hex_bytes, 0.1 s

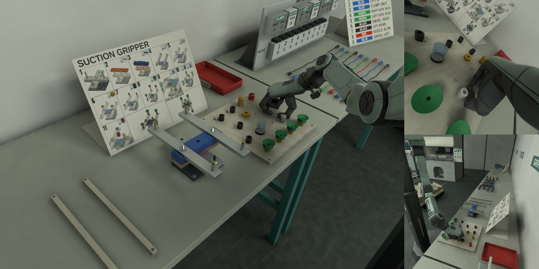R 308 672 971, -3 100 1, -91 -3 41, 7, tips 22 37 128, 24 72 130, 8 53 83, -13 48 74. Base. Camera 669, 4 62 78, 100 -6 0

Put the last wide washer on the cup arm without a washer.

800800800800800800F7E8008008008008008008008007EE8008077F3800800800
